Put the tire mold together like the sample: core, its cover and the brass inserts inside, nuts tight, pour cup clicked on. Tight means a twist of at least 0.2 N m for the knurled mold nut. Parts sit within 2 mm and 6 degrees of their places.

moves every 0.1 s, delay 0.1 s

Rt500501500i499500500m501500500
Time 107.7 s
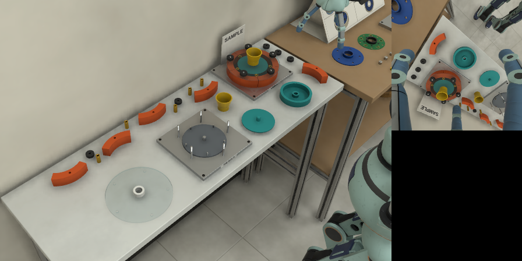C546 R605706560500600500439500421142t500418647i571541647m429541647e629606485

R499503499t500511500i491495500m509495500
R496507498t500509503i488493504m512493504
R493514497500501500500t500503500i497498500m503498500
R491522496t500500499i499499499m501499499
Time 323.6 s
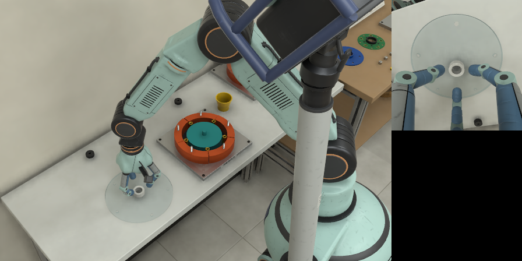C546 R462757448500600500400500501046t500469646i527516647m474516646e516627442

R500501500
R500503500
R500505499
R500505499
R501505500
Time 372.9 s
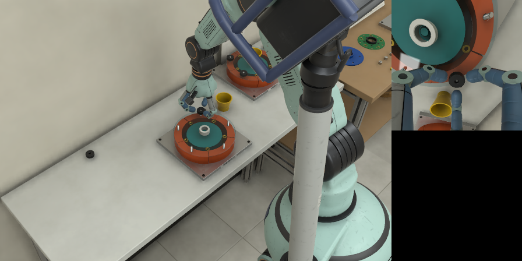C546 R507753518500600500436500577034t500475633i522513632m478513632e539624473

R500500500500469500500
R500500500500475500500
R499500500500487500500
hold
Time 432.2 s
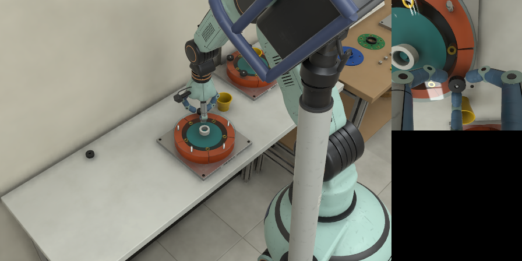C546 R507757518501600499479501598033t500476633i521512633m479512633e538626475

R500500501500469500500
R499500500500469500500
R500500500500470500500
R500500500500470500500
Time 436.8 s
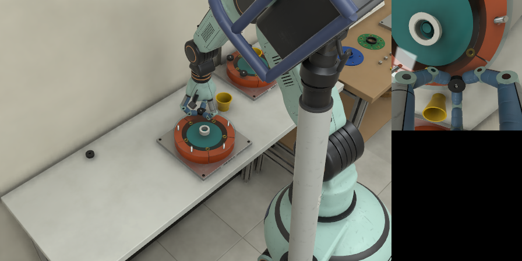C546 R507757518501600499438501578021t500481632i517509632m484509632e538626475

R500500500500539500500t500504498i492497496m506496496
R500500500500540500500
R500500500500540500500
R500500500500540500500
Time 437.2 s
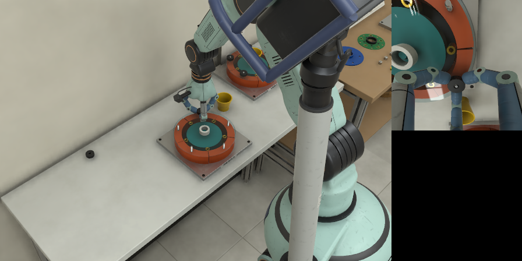C546 R507757518500600499492501600021t500481632i516509632m484509632e538626475

R500500500500539500500
R500500499501540500500
R500500499501539500500
R500499500500539500500
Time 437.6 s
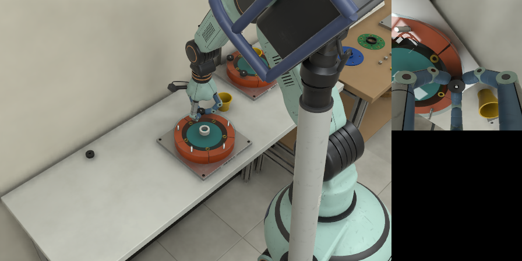C546 R507757518500600500550500587021t500481632i516509632m484509632e538626475

R500499500500540500500
R500500500500540500500
R500500500500539500500
R500500500500540500500
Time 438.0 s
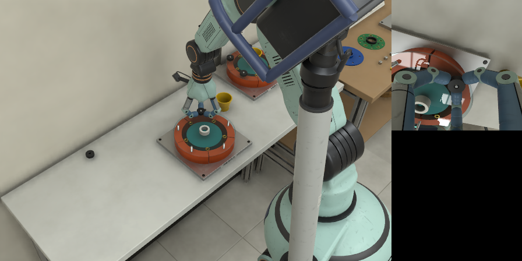C546 R507757518499600500590501544021t500481632i516509632m484509632e538626475

R500500500500540500500
R500500500500540500500
R500500500500540500500
R500500500500539500500
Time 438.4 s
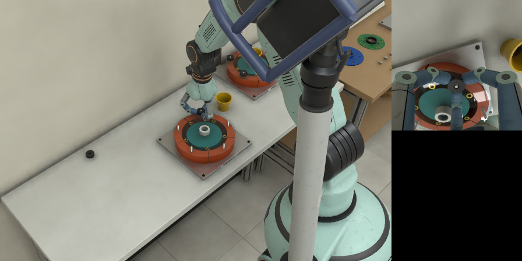C546 R507757518499600500599501485021t500481632i516509632m484509632e538626475

R500500500500530500500
R500500500500515500500
Rt500503498i495497497m506497497
Rt500502499i496498498m505498498
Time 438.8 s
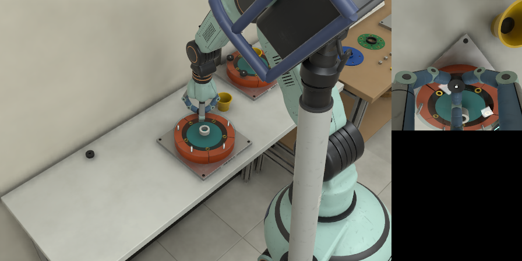C546 R507757518499600500588501452021t500481632i516509632m484509632e538625475

hold
Rt500501499i498499499m502499499
Rt500501500i499500500m500500499
Rt500498500i502501500m498501500
Rt500496500i503502500m497502500
R500500500t500496500i504502500m497502500
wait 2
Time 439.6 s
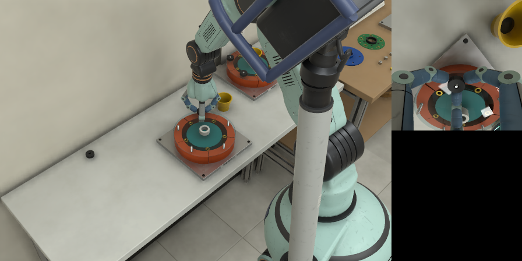C546 R507757518499600500588501452026t500478632i518510632m482510632e538625475

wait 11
R500499500
hold
R500499499i501501500m499500500
Rm499501500
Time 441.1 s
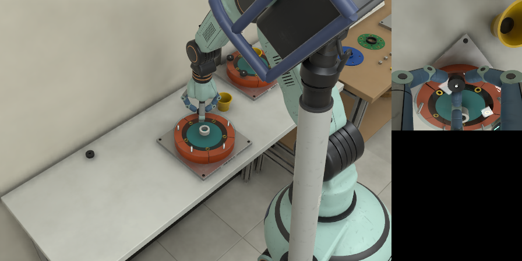C546 R507757518499600500588501452031t500476632i520511632m480511632e538625475

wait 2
Rt500505500i496498500m504498500
hold
Ri496498500
Rt500498500i496498500m504498500
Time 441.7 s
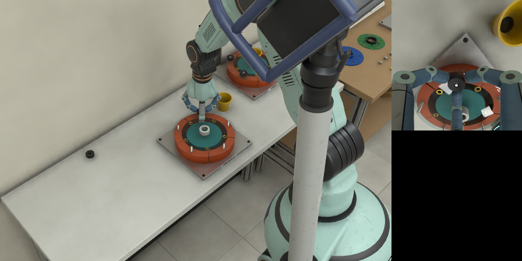C546 R507756518499600500588501452026t500479632i519511632m481511632e538625474

Ri496498500m504498500
R500500500i501500500m504498500
Rt500501500i498499499m501499499
Rt500504499i495498497m503498497
Rt500506497i492496495m506496495
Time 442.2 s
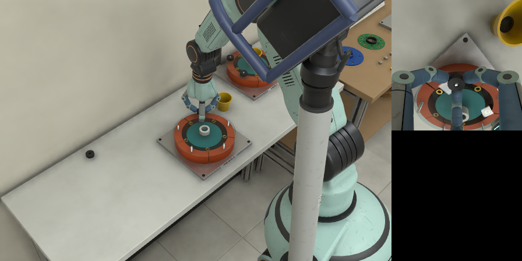C546 R507756518499600500588501452024t500478632i517510633m485509633e538625474

Rt500504498i493496496m505497496
Rt500502499i495497497m504498498
Rm504498498
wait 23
R500500500t500501500i497499499m502499499
Rt500499500i499500500m501500500
Rt500498500i502501500m498501500
Rt500496500i504502500m496502500
hold
Rt500498500m497502500
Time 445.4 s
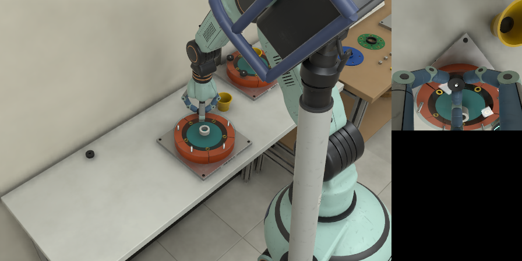C546 R507756518499600500588501452026t500478632i518510633m483510632e538625474

Rm498501500
Ri501501500
hold
hold
hold
Rt500500501m499500500
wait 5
R500500500500493500500
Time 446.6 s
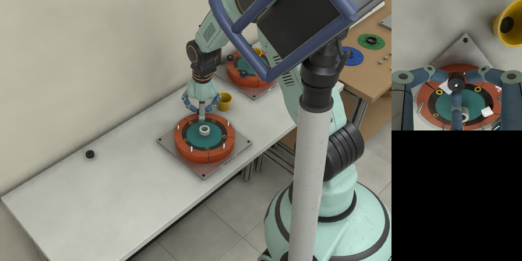C546 R507757518499600500588501452032t500476633i521512633m479512632e538625474

R500500500500481500500
R500500500500472500500
R500500500500469500500
R500500500500469500500
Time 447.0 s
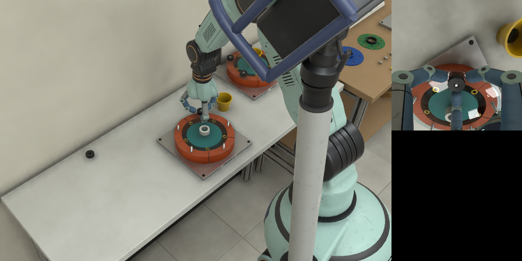C546 R507757518499600500597501475032t500476633i521512633m479512632e538625474

R500500500500470500500
R500500500500469500500
R500500500500469500500
R500500500500469500500
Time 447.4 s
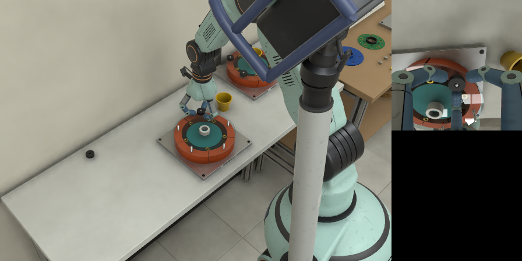C546 R507757518499600500598501521032t500476633i521512633m479512632e538625474

R500500500500469500500
R500500500500469500500
R500500500500469500500
R500500500500470500500
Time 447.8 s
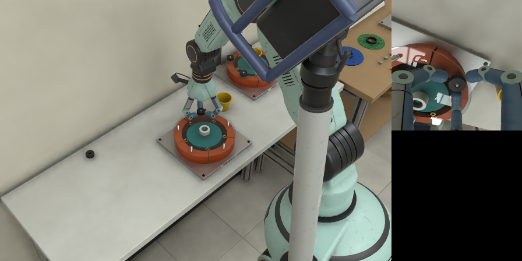C546 R507757518500600500577500563032t500476633i521512633m479512632e538625475

R500500500500470500500
R500500500500469500500
R500500500500469500500
R500500500500470500500
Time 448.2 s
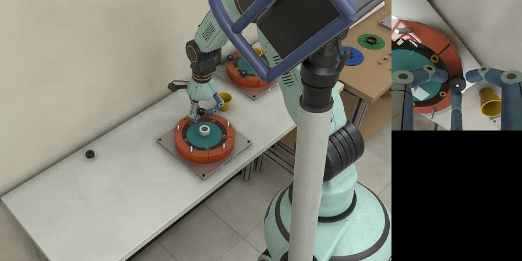C546 R507757518500600500541500591032t500476633i521512633m479512632e538625474

R500500500500470500500
R500500500500470500500
R500500500500469500500
R500500500500469500500
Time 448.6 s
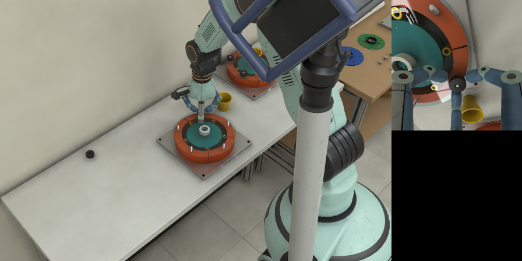C546 R507757518500600500497500600032t500476633i521512633m479512632e538625474

R499500500500470500500
R499500500500470500500
R500500500500469500500
R500500500500469500500
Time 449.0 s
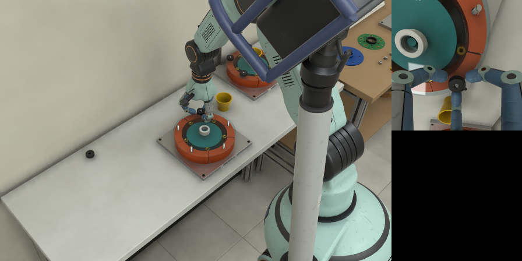C546 R507757518500600500452500588032t500476633i521512633m479512632e538625474

R500500500500469500500
R500500500500470500500
R500500500500477500500
R500500501500489500500
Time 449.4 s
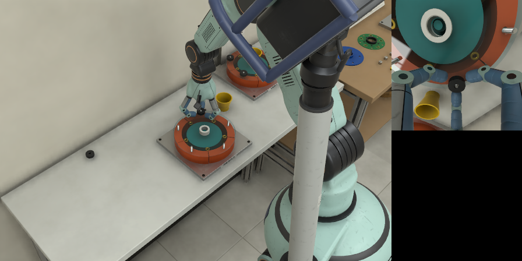C546 R507757518500600500418500557032t500476633i521512633m479512632e538625474

R500500501500497500500
R501500500
hold
hold
